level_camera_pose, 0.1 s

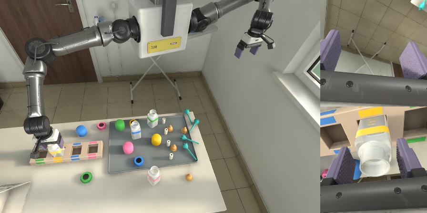R -484 827 439, 0 100 0, -99 0 -14, 66. L 478 512 835, 0 100 0, -92 0 -40, 94. Base. Camera 940, 4 76 65, 100 -5 0
R379707360500600500401500486066 L620628459500600500408500460094 B500500500

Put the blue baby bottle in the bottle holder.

R382695361500600500401500484072
